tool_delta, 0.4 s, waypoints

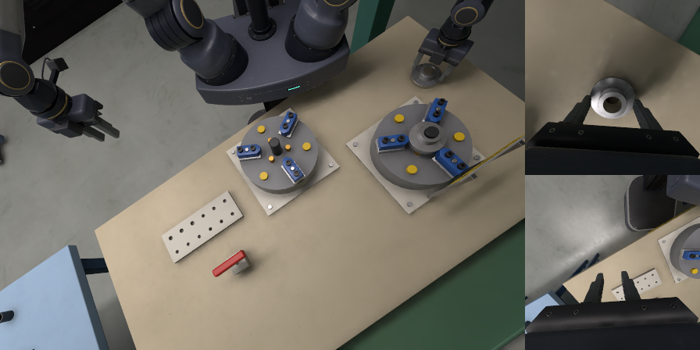R -482 470 274, 1 100 0, 99 -1 13, 32. L 394 730 540, 0 100 0, 80 0 -60, 76. Base. Camera 763, -18 94 29, 98 19 0

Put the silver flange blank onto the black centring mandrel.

R500500500 L500500502500500500460 B500500500
